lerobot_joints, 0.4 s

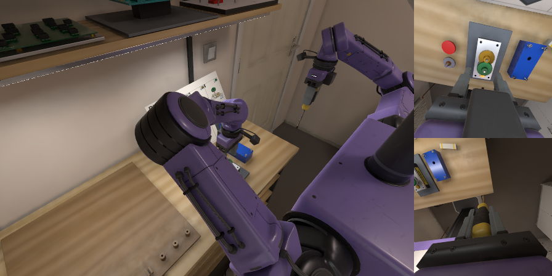R joints 126 86 90 131 2 -153 -66, 320 -320 1139, 0 0 -100, 2 -100 0, 30. L joints 128 11 55 105 -36 -70 98, 420 -2 969, 0 0 -100, 11 -99 0, 54. Torso joints 751. Base. Camera 108 388 1523, 54 -49 -68, -67 -75 1
{"right_j1.pos": 126.4, "right_j2.pos": 86.0, "right_j3.pos": 89.9, "right_j4.pos": 130.6, "right_j5.pos": 1.9, "right_j6.pos": -153.4, "right_j7.pos": -65.7, "right_grip.pos": 32, "left_j1.pos": 128.4, "left_j2.pos": 10.7, "left_j3.pos": 54.9, "left_j4.pos": 105.2, "left_j5.pos": -35.9, "left_j6.pos": -69.8, "left_j7.pos": 98.3, "left_grip.pos": 58, "t1.pos": 750.5, "forward.pos": 0.0, "left.pos": 0.0, "turn_left.pos": 0.0}

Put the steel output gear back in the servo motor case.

{"right_j1.pos": 126.4, "right_j2.pos": 85.9, "right_j3.pos": 89.9, "right_j4.pos": 130.6, "right_j5.pos": 2.1, "right_j6.pos": -153.5, "right_j7.pos": -65.6, "right_grip.pos": 22, "left_j1.pos": 137.2, "left_j2.pos": 28.3, "left_j3.pos": 51.0, "left_j4.pos": 122.2, "left_j5.pos": -38.2, "left_j6.pos": -72.1, "left_j7.pos": 97.4, "left_grip.pos": 58, "t1.pos": 750.3, "forward.pos": 0.0, "left.pos": 0.0, "turn_left.pos": 0.0}
